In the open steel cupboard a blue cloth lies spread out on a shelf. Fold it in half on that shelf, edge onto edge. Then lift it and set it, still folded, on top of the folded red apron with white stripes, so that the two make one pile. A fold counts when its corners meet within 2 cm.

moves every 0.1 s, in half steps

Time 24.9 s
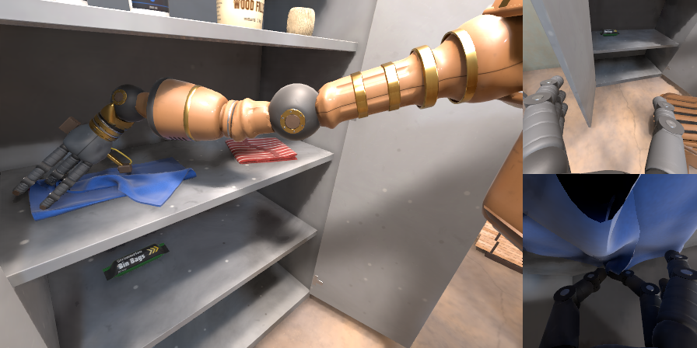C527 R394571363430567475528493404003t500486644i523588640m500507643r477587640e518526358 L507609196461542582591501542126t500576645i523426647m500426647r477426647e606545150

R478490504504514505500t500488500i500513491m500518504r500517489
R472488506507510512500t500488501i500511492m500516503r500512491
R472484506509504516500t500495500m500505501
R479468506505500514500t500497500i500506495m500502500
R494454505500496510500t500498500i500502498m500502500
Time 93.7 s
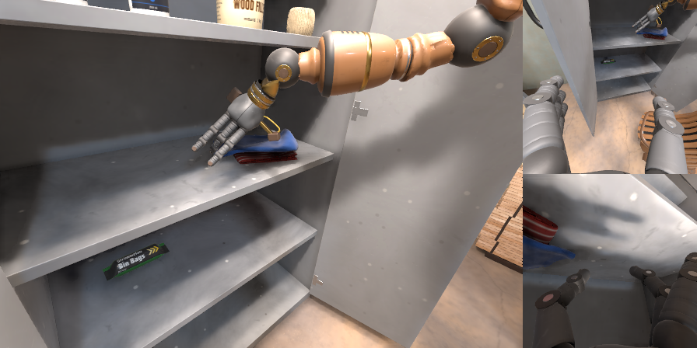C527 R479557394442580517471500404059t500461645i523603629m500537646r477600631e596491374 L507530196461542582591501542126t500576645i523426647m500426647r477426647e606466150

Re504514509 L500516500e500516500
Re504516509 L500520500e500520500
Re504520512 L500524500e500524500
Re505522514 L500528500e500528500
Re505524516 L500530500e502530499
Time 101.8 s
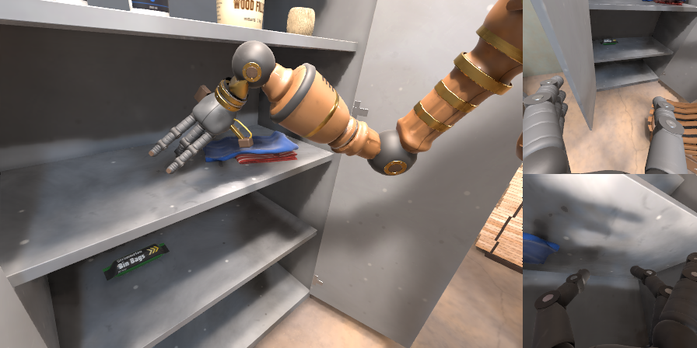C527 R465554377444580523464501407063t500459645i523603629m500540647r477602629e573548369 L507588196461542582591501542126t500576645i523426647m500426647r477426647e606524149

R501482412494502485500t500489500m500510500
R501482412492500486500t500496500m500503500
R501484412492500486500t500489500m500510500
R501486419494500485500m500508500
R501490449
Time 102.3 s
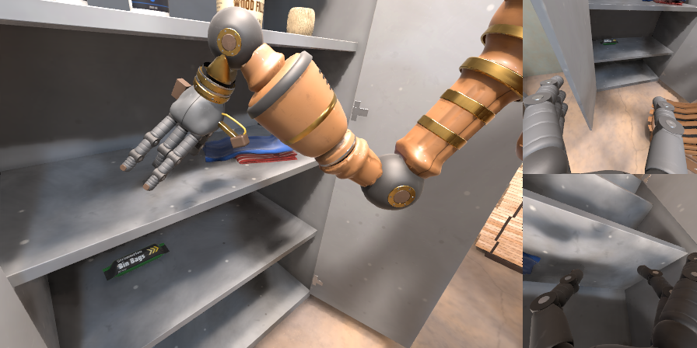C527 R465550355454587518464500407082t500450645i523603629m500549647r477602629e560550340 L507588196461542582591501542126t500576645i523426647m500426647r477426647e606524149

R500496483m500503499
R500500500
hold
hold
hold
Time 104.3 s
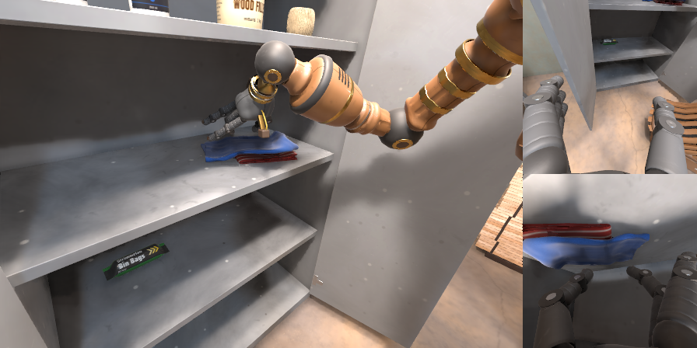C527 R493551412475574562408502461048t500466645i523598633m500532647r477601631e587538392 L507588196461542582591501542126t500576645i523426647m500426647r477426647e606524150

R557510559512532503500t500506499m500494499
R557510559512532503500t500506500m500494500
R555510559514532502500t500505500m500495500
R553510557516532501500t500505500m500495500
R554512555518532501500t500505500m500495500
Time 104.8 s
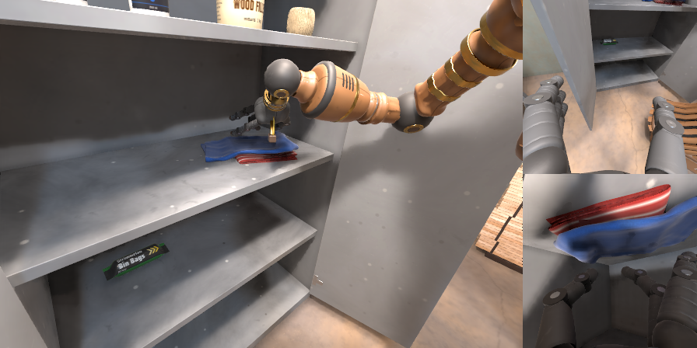C527 R509554429494565576400502491033t500473645i523598633m500524647r477601631e596530401 L507588196461542582591501542126t500576645i523426647m500426647r477426647e606524150

R551510551521530502500t500505500m500495500
R547510549523528500500t500505500m500495500
R545510546524528499500t500505500m500495500
R539508541524526499500t500505500m500496500
R524504525516514498500t500508498i500504497m500488496r500500499
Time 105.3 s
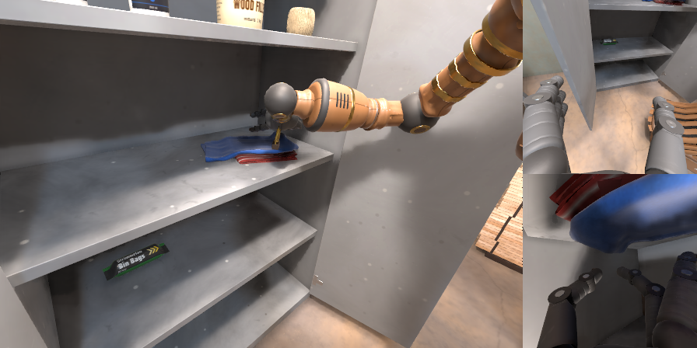C527 R522556443516548586402500518019t500480645i523598633m500517647r477601631e598531400 L507588196461542582591501542126t500576645i523426647m500426647r477426647e606524150

R508502507506504498500t500502500i500505496m500499500r500501499
Rt500507497i500503497m500490496r500501499
Rt500499501i500502498m500504502
R503498500i500502498r500504496 L502498499
Ri500504496
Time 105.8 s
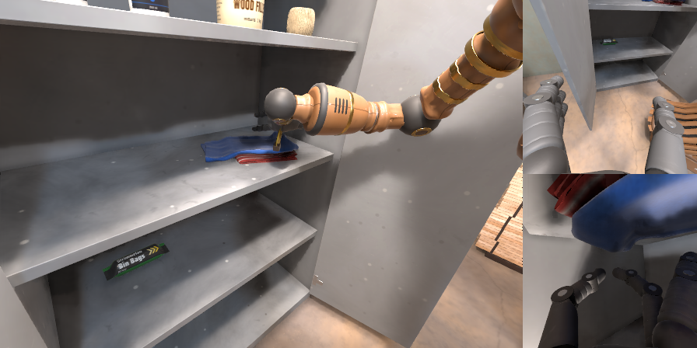C527 R524557444518545587402500520011t500484644i523600632m500513646r477599632e599532399 L507588196461541582591501542126t500576645i523426647m500426647r477426647e606524149

hold
Rr500503498 L500496500
Ri500503498e497500492 L500492500e500492500
R500500500r500503497e498494491 L500488500e500488503
Re500492490 L500484500e500486503
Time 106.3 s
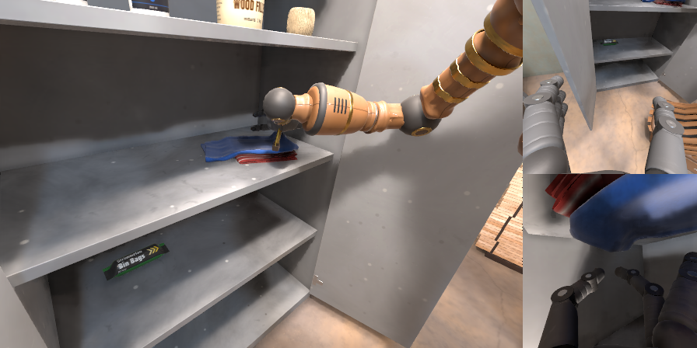C527 R523557444518545587402500520015t500483645i523601630m500515647r477602630e598532398 L507586196461542582591501542126t500576645i523426647m500426647r477426647e606522149

Rr500501499e502490489 L500482500e501482502
Re502488489 L501478502e501480502
Re502486486 L501476502e500476500
Re501486484 L500472500e500472500
Re500484483 L500468500e500470500
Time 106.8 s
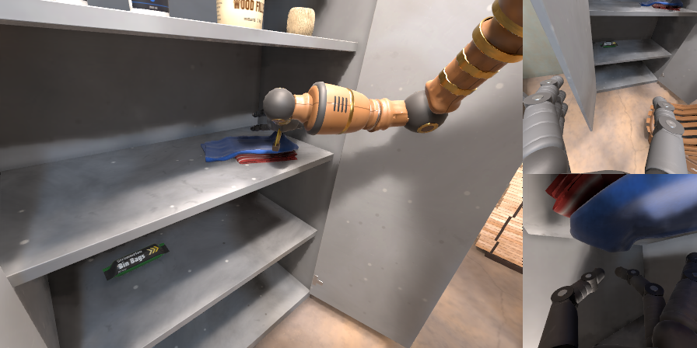C527 R523557444518545587402501520015t500483645i523603629m500515647r477603629e599528395 L507580196461542582591501542126t500576645i523426647m500426647r477426647e606516149

Re500480480 L500466500e500466500
Re500478480 L502464499e501464502
Re499478478 L500462500e500462500
R500502500e497476480 L500460500e500460500
Re497474480 L500458500e500458500
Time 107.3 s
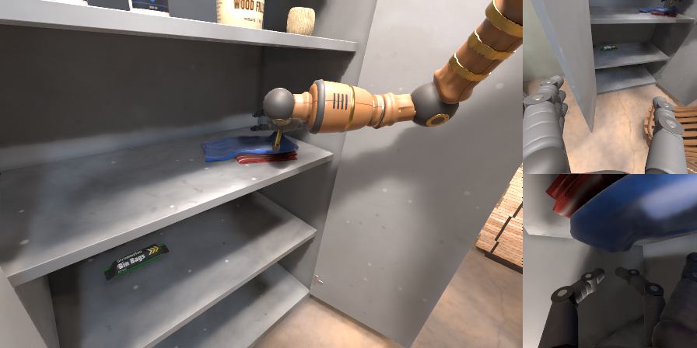C527 R523557444518545587402501520015t500483645i523603629m500515647r477603629e598523389 L507571196461542582591501542126t500576645i523426647m500426647r477426647e606506149

Re497472480 L500456500e500456500
Re497472480 L500456500e500456497
Re496472481 L500454500e500456497
Re494470482 L502454499e500454497
Re493470480 L502454499e500454497
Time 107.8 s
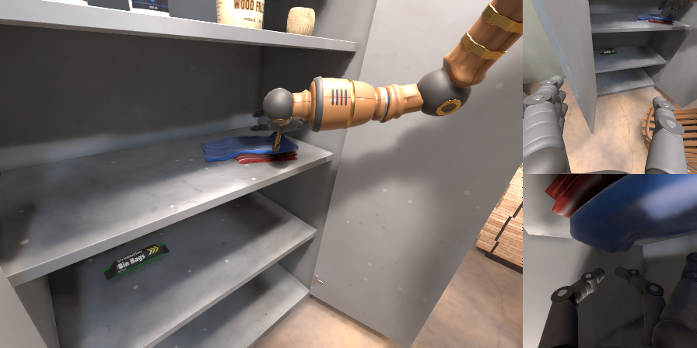C527 R523557444518545587402501520015t500483645i523603629m500515647r477603629e597515383 L507557196461542582591501542126t500576645i523426647m500426647r477426647e606494149

Re491470482 L501454502e500456497
R502498499e492470483 L501456502e500458500
R503498500e491468484 L500458500e500460500
Re491468484 L498458501e498462501
R501500502e489468486 L498460501e498462501
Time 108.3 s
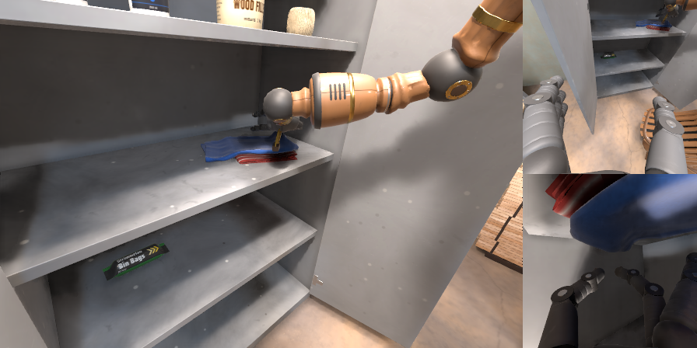C527 R523557443518545587402501520015t500483645i523603629m500515647r477603629e594507378 L507546196461542582591501542126t500576645i523426647m500426647r477426647e606482148

Re489466486 L498460501e500462503
Re485466484 L500462500e500462503
Re485466484 L503464500e501464504
Re484466485 L503466500e501466504
R499500498e482466486 L502470499e501468504
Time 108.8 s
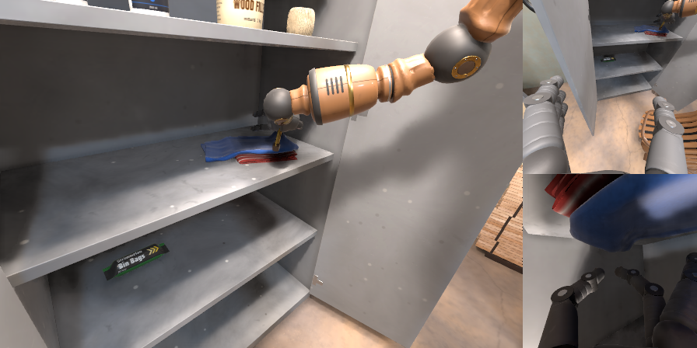C527 R523557444518545587402501520015t500483645i523603629m500515647r477603629e590497374 L507536196461541582591501542126t500576645i523426647m500426647r477426647e606472149

Re484470489 L500472497e500472503
R499498498e488476491 L500474500e500474500
Re491480494 L500478500e500478500
Re492484496 L500482500e500482500
L500484500e500486500
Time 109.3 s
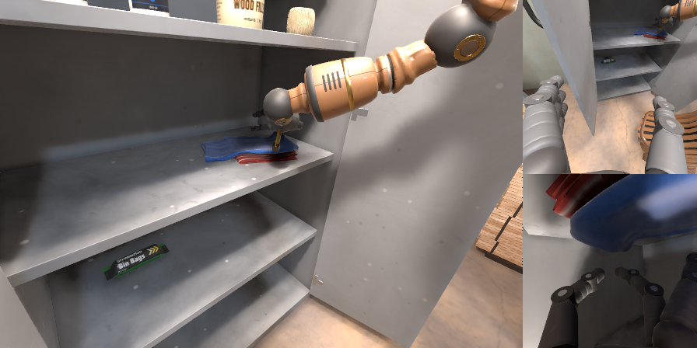C527 R523557443518545587402501520015t500483645i523603629m500515647r477603629e586491371 L507530196461542582591501542126t500576645i523426647m500426647r477426647e606465150

L500488500e500490500
L500492500
R501498502
hold
hold
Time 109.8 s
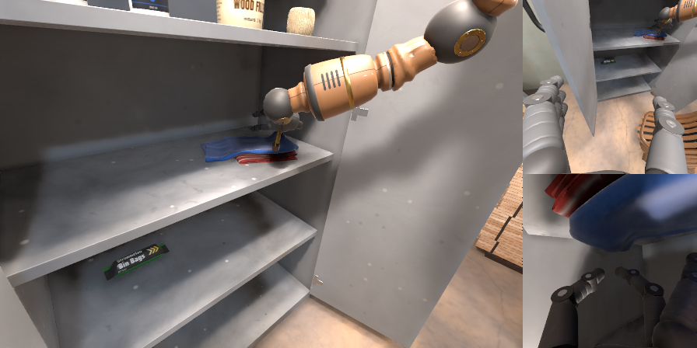C527 R523557444518545587402500520015t500483645i523603629m500515647r477603629e585490371 L507528196461542582591501542126t500576645i523426647m500426647r477426647e606464150

hold
R514496499500488497500t500496500m500504500
R529492498502474493500
R538490497504468492500t500493500m500507500 L503498500
R540490497506468491500t500496500m500503500
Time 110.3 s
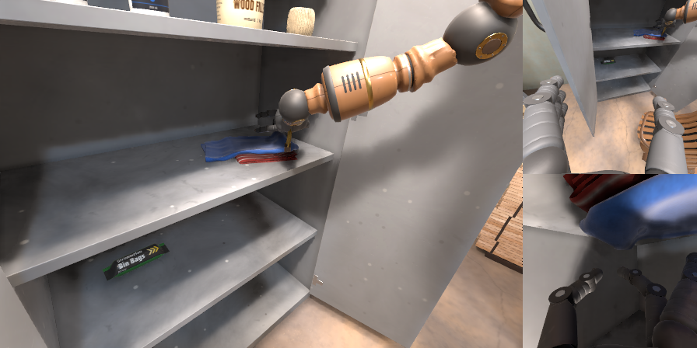C527 R527556443508544589400504507021t500480645i523603629m500518647r477603629e598490373 L506528196461542582591501542126t500576645i523426647m500426647r477426647e606464150

R536492498507468492500t500493500m500507500
R532494499507468492500t500496500m500503500 L498500501
R526496498508468491500t500492500m500508500 L497502500
R528498497510470490500t500497500m500503500
R533498497510470490500t500492500m500508500
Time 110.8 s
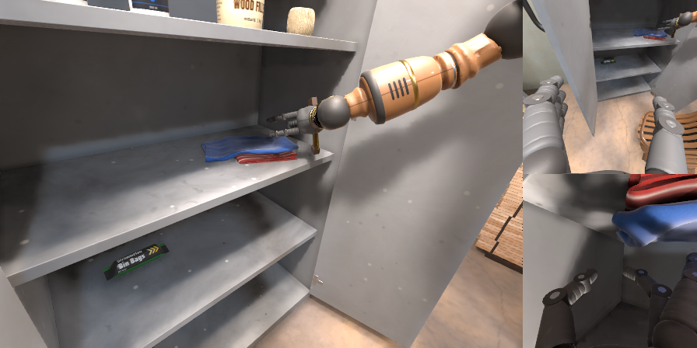C527 R536554443482538591404514476038t500471645i523603629m500527647r477603629e618486376 L507528196461542582591501542126t500576645i523426647m500426647r477426647e606464149

R536498498511470492500t500497500m500503500
R537498499511470492500t500491500m500509500 L501498502
R534500499511470492500t500497500m500503500
R532502499514470492500t500490500m500509500
R529502498514474492500
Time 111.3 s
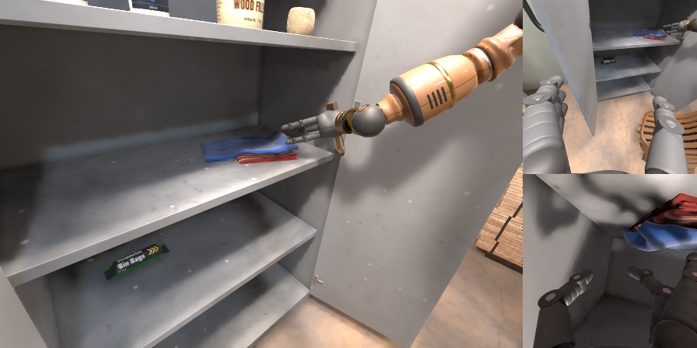C527 R545554442460530586416525452053t500464645i523603629m500535647r477603629e631479379 L507528196461542582591501542126t500576645i523426647m500426647r477426647e606464150

R519500498509484496500
hold
hold
hold
R496506495491502512500t500501500m500498500
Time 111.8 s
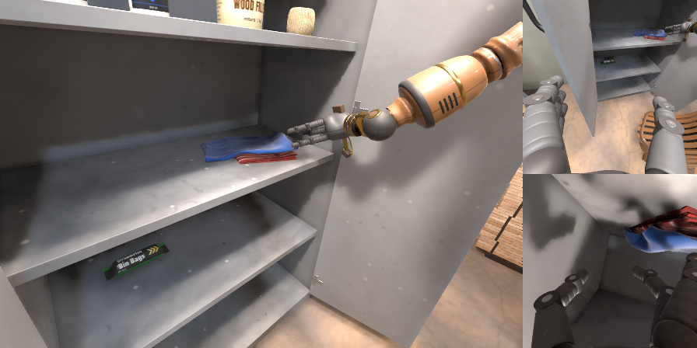C527 R547554442454528585420529447065t500458645i523603629m500540647r477603629e634478379 L507528196461542582591501542126t500576645i523426647m500426647r477426647e606464150

R497510490481504522500t500501500m500499500
R498510487478506527500t500506499i500498501m500490499r500498502
R495510486479506528500t500503500i500501500m500497500r500500501
R495512486479504528500t500507499i500499501m500490498r500499501
R495512486478504527500t500510499i500496503m500487498r500496504
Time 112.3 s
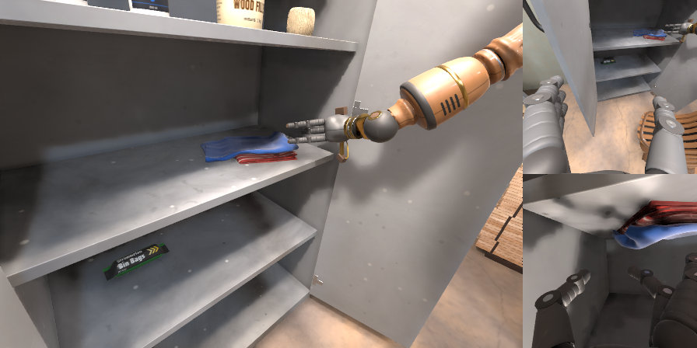C527 R546557438451532581414499448054t500462645i523602629m500534646r477602630e634478378 L507528196461542582591501542126t500576645i523426647m500426647r477426647e606464150

R496512488479506526500t500501500i500501500m500501500r500501499
R496512488480506527500t500500501m500504501r500502498
R496510488480504527500
R495510486478504527500t500501500m500501500
R495512486478504527500
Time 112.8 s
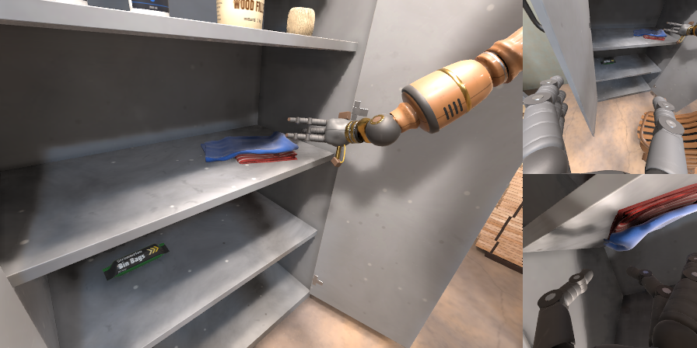C527 R544560435446534577416467456050t500465645i523603629m500532646r477602630e634479376 L507528196461542582591501542126t500576645i523426647m500426647r477426647e606464150

R496512488480506527500t500503500m500498501
R496512488480506527500t500506499i500498502m500492499r500499501
R496510488481504524500t500502500i500499500m500499500r500501500
R497504492486502515500
Ri500500499
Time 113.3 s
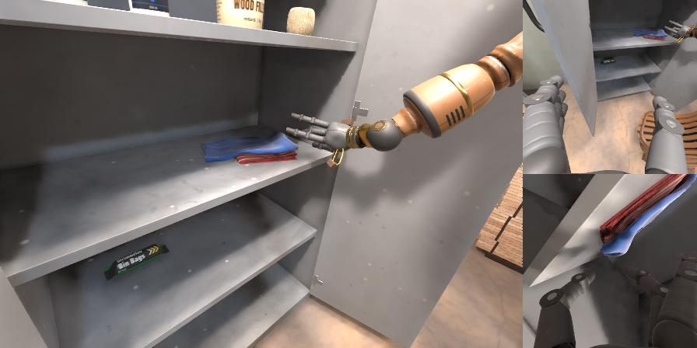C527 R543563432442535574424444467042t500469645i523601630m500528646r477603629e634480375 L507528196461542582591501542126t500576645i523426647m500426647r477426647e606464150

hold
R500500500i500502498
R497500502500500500500t500495500m500504500
R485504514490508503500t500493500m500506500
R471508524478514504500t500496500i500505495m500504500
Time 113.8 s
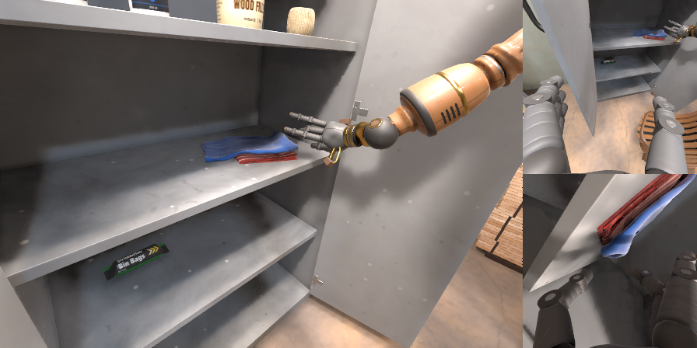C527 R541564434444538574425440474052t500464645i523597634m500534646r477602630e632480375 L507528196461541582591501542126t500576645i523426647m500426647r477426647e606464150

R465510527477514502500t500491500m500509500
R465510524480512503500t500492500
R472512519487508502500
R478512514491504502500
R480512510
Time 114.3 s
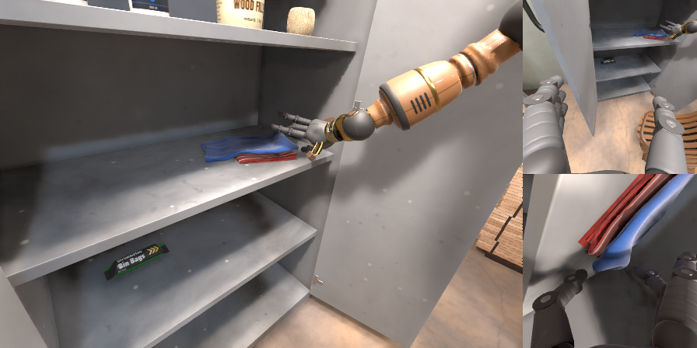C527 R533567439449547572425435488067t500457645i523598633m500542646r477602630e624482379 L507528196461542582591501542126t500576645i523426647m500426647r477426647e606464150

R480512507
R482510503
R484506502
R486502501
R487500500
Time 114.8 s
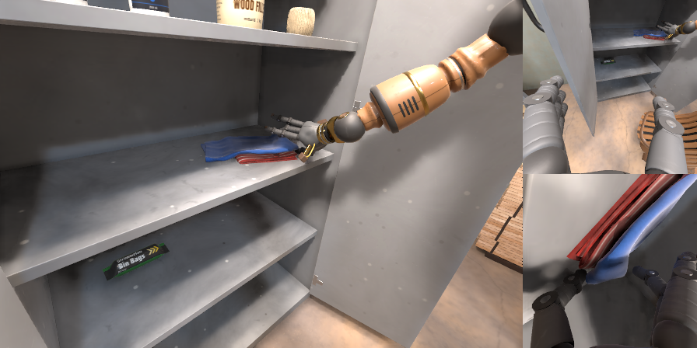C527 R529569440449547572424436488068t500456645i523598633m500542646r477602630e619484378 L507528196461542582591501542126t500576645i523426647m500426647r477426647e606464150

R487500500
R487500500
hold
hold
hold
R502496503m500495500
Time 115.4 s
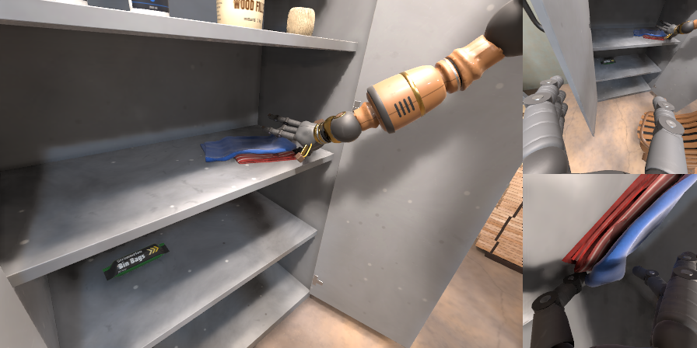C527 R526569440449547572424436488068t500456645i523598633m500542646r477602630e617485377 L507528196461542582591501542126t500576645i523426647m500426647r477426647e606464150

R505492506m500491500
R505492506500502500500m500488500
R506494505m500488500
R507498502m500488500
R507504502m500495500
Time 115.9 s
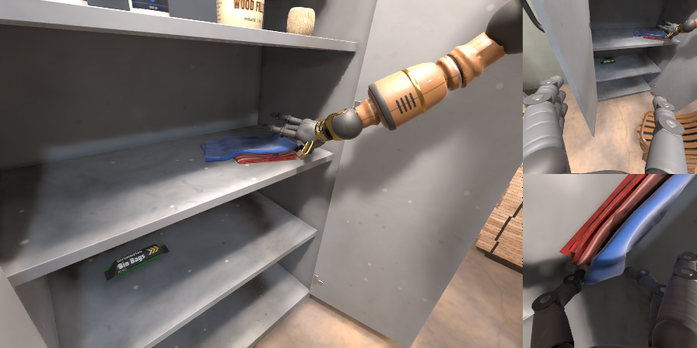C527 R528568441449547572424436489054t500456645i523598633m500527646r477602630e619484379 L507528196461542582591501542126t500576645i523426647m500426647r477426647e606464150

R508506501m500496500
R508506501m500496500
R508506501
R503502500m500496500
Rm500496500
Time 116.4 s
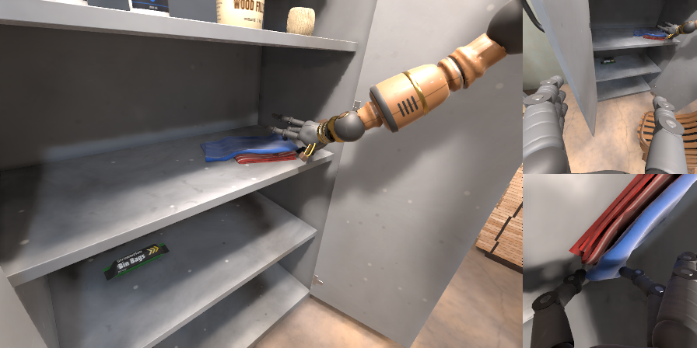C527 R529569441449547572424436489047t500456645i523598633m500521646r477602630e619484378 L507528196461542582591501542126t500576645i523426647m500426647r477426647e606464150

Rm500496500
Rm500496500
Rm500496500
Rm500496500
Rm500496500
Rm500495500
Rm500495500
Rm500495500
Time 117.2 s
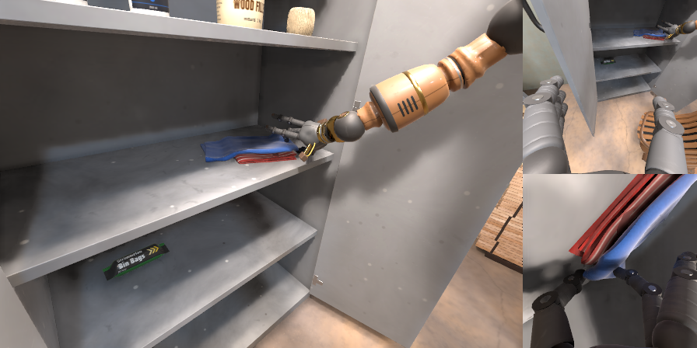C527 R529569441449547572424436489039t500456645i523598633m500513647r477602630e619484378 L507528196461542582591501542126t500576645i523426647m500426647r477426647e606464150

Rm500495500
Rm500495500
Rm500495500
Rm500495500
Rm500495500
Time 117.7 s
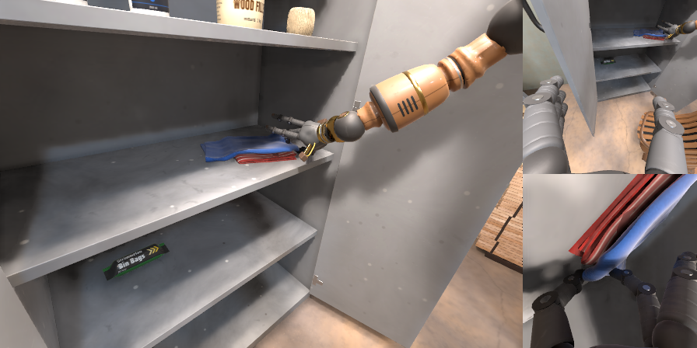C527 R529569441449547572424436489032t500456645i523598633m500505647r477602630e619484378 L507528196461542582591501542126t500576645i523426647m500426647r477426647e606464150

Rt500501500
Rt500514499i500503497m500483491r500499500
Rt500529494i500501500m500467475r500497503
Rt500539488i500497502m500459462r500494505
Rt500533488i500495504m500471474r500494505
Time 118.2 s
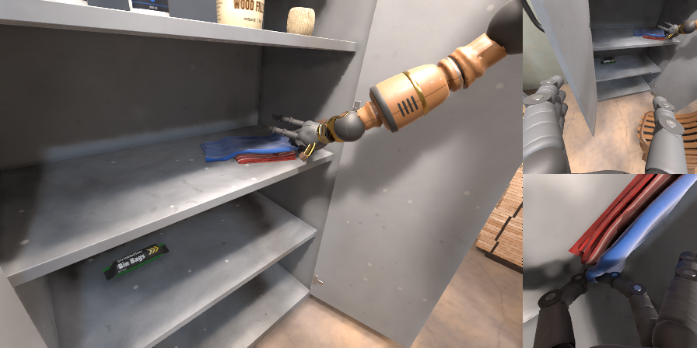C527 R529569441449547572424436489000t500469643i523597634m500487637r477598633e619484378 L507528196461542582591501542126t500576645i523426647m500426647r477426647e606464150

Ri500494505m500473476r500493505
Ri500493505r500494504
R503498500t500530488i500495503r500496503
R510492497i500497502r500495503
R515488494i500496502r500495503
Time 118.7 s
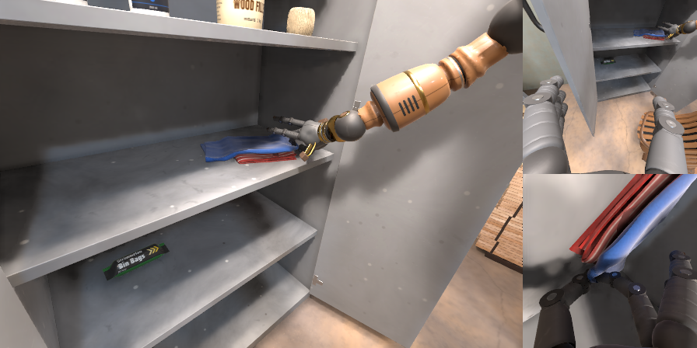C527 R530569441449547572424436489000t500471643i523589640m500487638r477591639e620483379 L507528196461542582591501542126t500576645i523426647m500426647r477426647e606464150

R518490494i500496503m500472475r500497502
R519492496r500497502
R520494493
R520496493i500502498r500499500
R520496493
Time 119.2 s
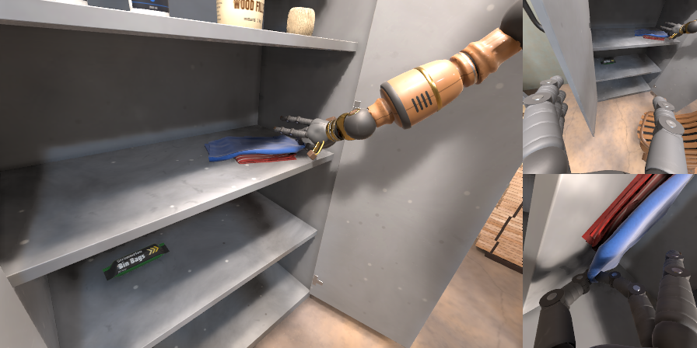C527 R535567439449547572424436489000t500471643i523585642m500487638r477584643e625481380 L507528196461542582591501542126t500576645i523426647m500426647r477426647e606464150

R518498494r500500499
Rr500497501
R503500498r500495502
Rr500494503
hold
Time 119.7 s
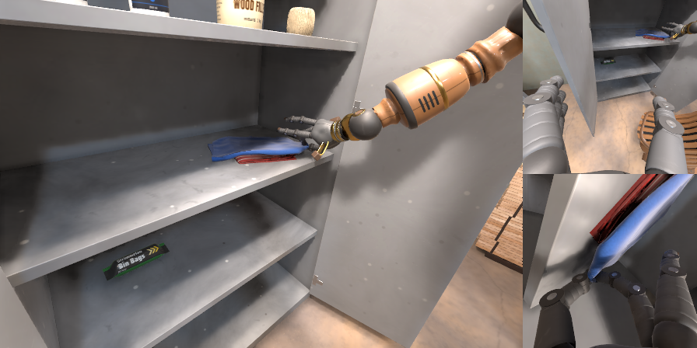C527 R537567438449547572424436489000t500471643i523583644m500487638r477580644e627480379 L507528196461542582591501542126t500576645i523426647m500426647r477426647e606464150

hold
R499498508500498500500
R498498517500496500500
R497498520500494500500
R498500517500494500500
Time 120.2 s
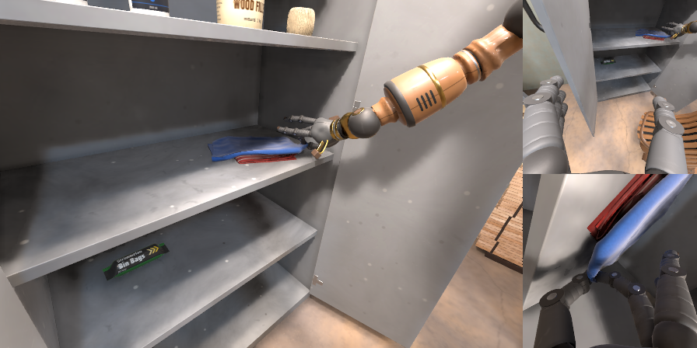C527 R537566440448547571425436487000t500471643i523583644m500487638r477578645e627479381 L507528196461542582591501542126t500576645i523426647m500426647r477426647e606464150

R498500517500496500500
R498498517500496500500
R499498518500496500500
R499500516500496500500
R497500510
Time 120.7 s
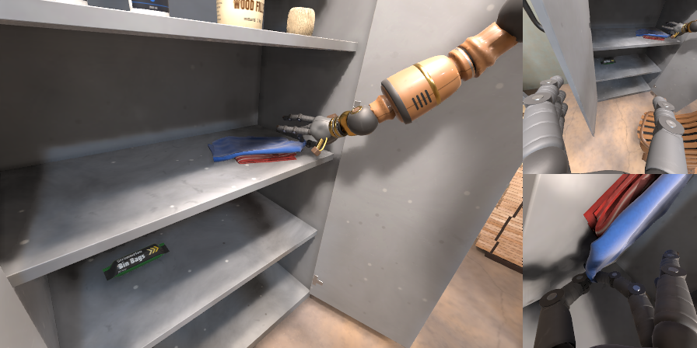C527 R536566445445547569425436484000t500471643i523583644m500487638r477578645e625478384 L507528196461542582591501542126t500576645i523426647m500426647r477426647e606464150

hold
hold
hold
Rt500528490i500507496m500477480r500502499
Rt500521495i500512492m500496496r500512494
Rt500513500i500517488m500521507r500514492
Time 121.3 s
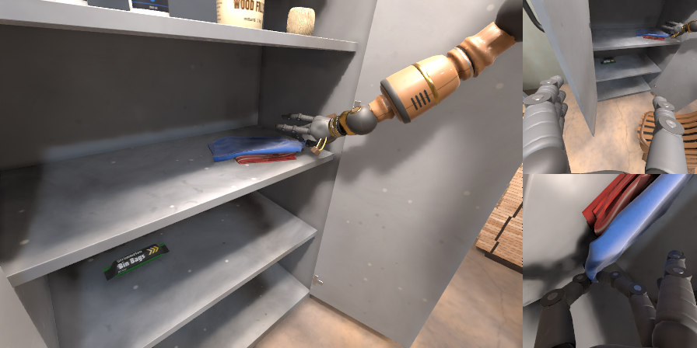C527 R536566446444547569425436484000t500471644i523587641m500488638r477581644e625478384 L507528196461542582591501542126t500576645i523426647m500426647r477426647e606464150

Rt500509501m500530508r500517490
Rt500508501m500531508r500513491
Rt500503501i500506494m500520504r500511491
Rt500501500i500504496m500506501
Ri500504496m500499500r500503497
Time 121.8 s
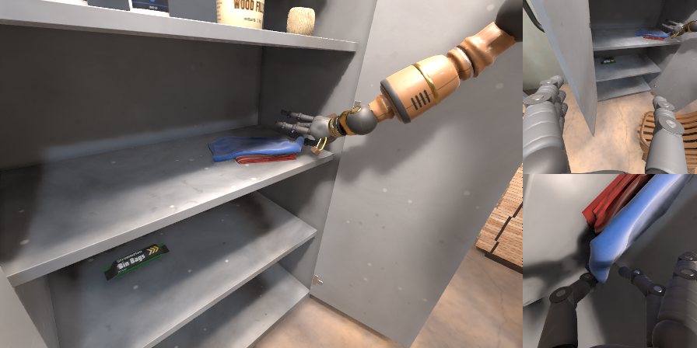C527 R536566446444547569425436484022t500481645i523599633m500521647r477599632e625478384 L507528196461542582591501542126t500576645i523426647m500426647r477426647e606464150

Rt500490500i500502498m500506500r500502498
Rt500489500m500508500
hold
Ri500502498
Rr500503498
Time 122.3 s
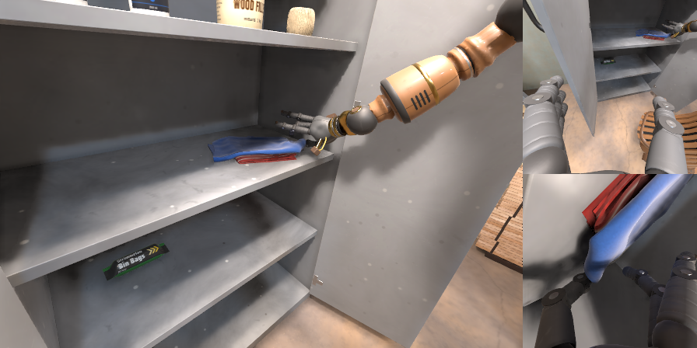C527 R536566446444547569425436484039t500471645i523597634m500527647r477598633e625478384 L507528196461542582591501542126t500576645i523426647m500426647r477426647e606464150

hold
R504502499r500504496
R509504498r500503497
R514504495t500499500m500501500
R518502494
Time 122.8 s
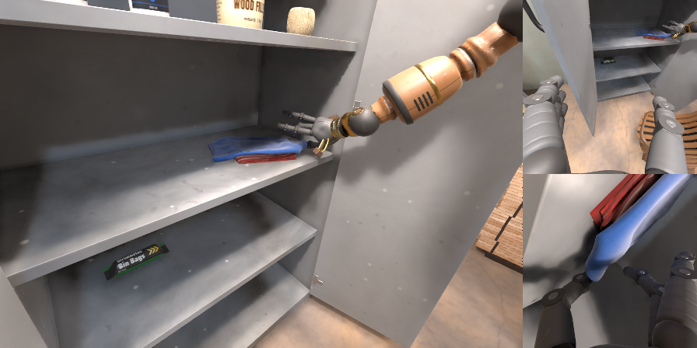C527 R538567445444547569425436484040t500470645i523596635m500528647r477602630e626478384 L507528196461542582591501542126t500576645i523426647m500426647r477426647e606464150

R522496493t500499500m500501500
R522490493503502498500m500501500
R521480494505508494500
R519470496509518488500
R520460503512522483500
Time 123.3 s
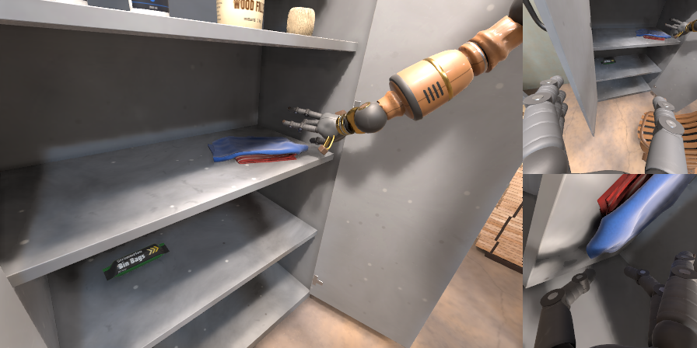C527 R543563443452547574421440486042t500470645i523596635m500529647r477602629e631476384 L506528195461541582591501542126t500576645i523426647m500426647r477426647e606464149

R516458505512522483500
R507460512512520479500
R493464520507516472500
R480468527504514469500
R504510509499500498500
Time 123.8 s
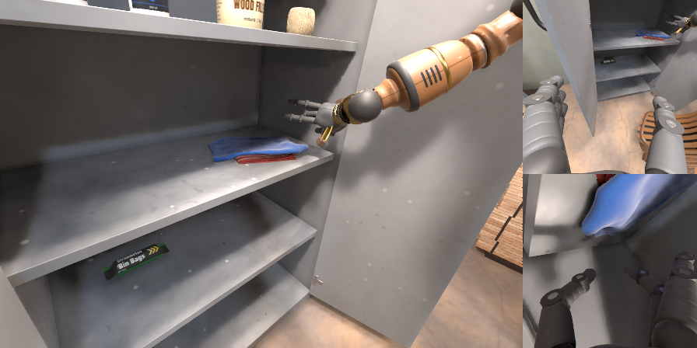C527 R545555444468546583413452493042t500470645i523596635m500529647r477602629e630475385 L507528195461541582591501542126t500576645i523426647m500426647r477426647e606464150

hold
hold
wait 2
R501506504
R497506500
R495504494
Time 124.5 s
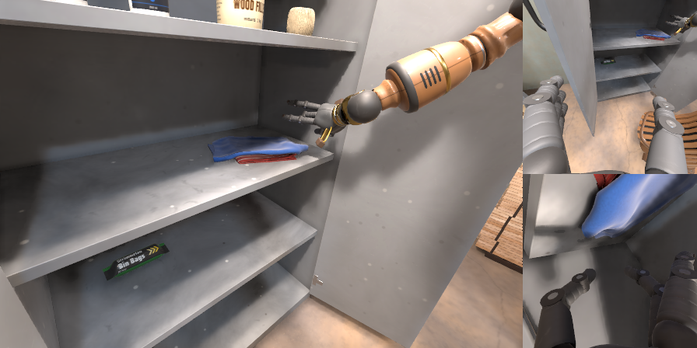C527 R544555443468546583413452493042t500470645i523596635m500529647r477602629e630476385 L507528195461541582591501542126t500576645i523426647m500426647r477426647e606464150

R494502492
R498500494
hold
R497498500500502497500
R478494501503508490500
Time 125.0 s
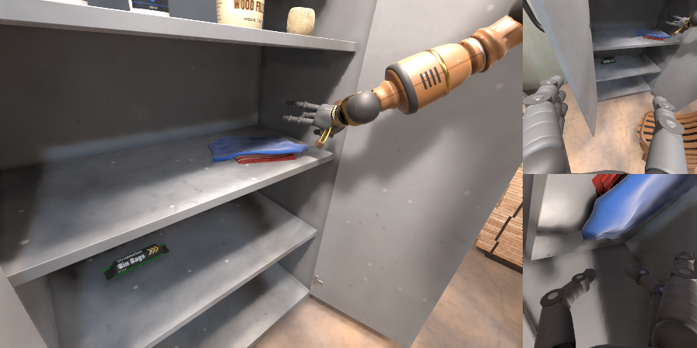C527 R543556442469547583412453493042t500470645i523596635m500529647r477602629e629477383 L507528196461541582591501542126t500576645i523426647m500426647r477426647e606464150

R464488502504512485500
R458484501503514480500
R462482506503514478500 L500500500
R468480514500514477500
R474476519496512475500
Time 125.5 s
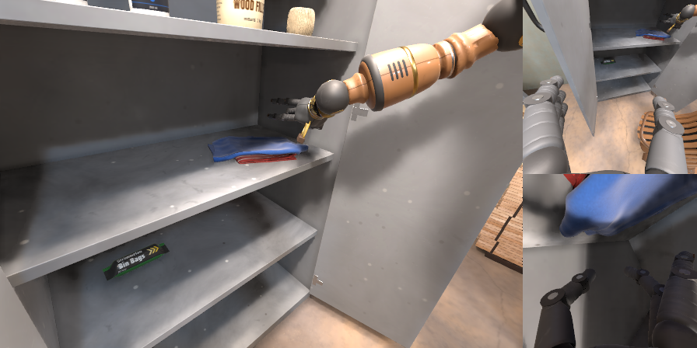C527 R534551443488549587405469504042t500470645i523596635m500529647r477602629e616483381 L507528196461542582591501542126t500576645i523426647m500426647r477426647e606464150

R478474527494510472500
R480478527494510475500 L501498502
R488486517496506485500
hold
R500498497
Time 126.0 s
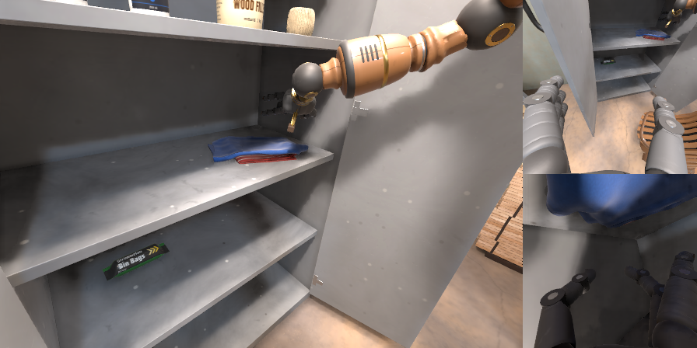C527 R530547448502553585401487511042t500470645i523596635m500529647r477602629e607483385 L507528196461542582591501542126t500576645i523426647m500426647r477426647e606464150

R500498497
hold
hold
R498496507502490486500
R497488512507476462500 L500500500
